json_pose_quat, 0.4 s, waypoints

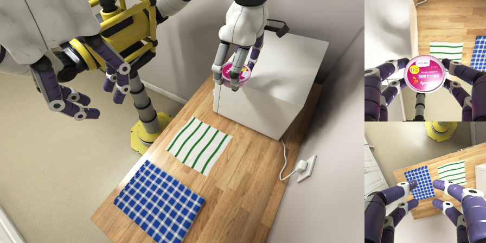R 648 -397 491, 0 0 -100, 15 99 0, 40, tips 29 -33 235, 29 33 234, -29 33 234, -29 -33 234. L 798 18 355, 0 -1 -100, 9 -100 1, 84, tips 30 55 234, 29 -54 234, -29 -55 234, -29 54 234. Camera 1022 -467 797, -43 38 -82, 75 66 -9
{"right": {"position": [0.648, -0.397, 0.491], "rotation": [0.000, 0.077, 0.997, 0.000], "gripper": 0.040, "thumb": [0.029, -0.033, 0.235], "index": [0.029, 0.033, 0.234], "middle": [-0.029, 0.033, 0.234], "ring": [-0.029, -0.033, 0.234]}, "left": {"position": [0.798, 0.018, 0.355], "rotation": [0.004, 0.999, 0.045, 0.000], "gripper": 0.084, "thumb": [0.030, 0.055, 0.234], "index": [0.029, -0.054, 0.234], "middle": [-0.029, -0.055, 0.234], "ring": [-0.029, 0.054, 0.234]}}

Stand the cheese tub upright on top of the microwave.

{"right": {"gripper": 0.041}, "left": {"position": [0.839, 0.168, 0.350], "rotation": [-0.001, 0.999, 0.046, -0.001], "gripper": 0.069, "thumb": [0.030, 0.048, 0.233], "index": [0.029, -0.044, 0.232], "middle": [-0.029, -0.044, 0.233], "ring": [-0.029, 0.044, 0.232]}}
